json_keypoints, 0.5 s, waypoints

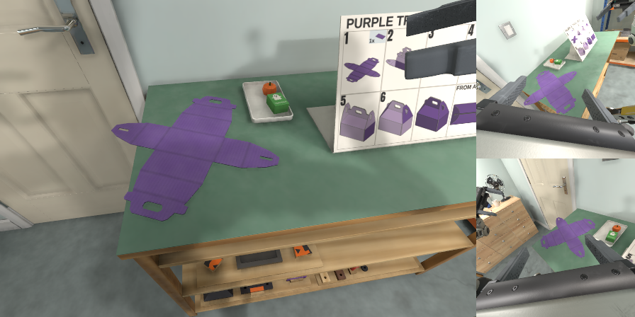R 312 -227 337, 55 72 -42, 78 -62 -4, 110. L 313 210 345, 59 -72 -38, -80 -42 -43, 110. Base. Head -10 48. Camera 117 -14 424, 66 -12 -74, -18 -98 0
{"right": {"points": [246.2, -313.5, 387.0, 261.1, -186.4, 339.8, 363.0, -266.9, 333.9]}, "left": {"points": [242.7, 295.5, 390.2, 261.3, 182.2, 316.5, 364.7, 236.9, 373.0]}, "base": [0.0, 0.0, 0.000], "head": [-0.183, 0.838]}

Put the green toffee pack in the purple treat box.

{"right": {"points": [284.9, -297.6, 366.6, 324.9, -188.6, 313.6, 387.4, -248.8, 308.3]}, "left": {"points": [261.9, 285.1, 370.7, 293.6, 190.0, 295.4, 354.7, 212.7, 327.6]}}
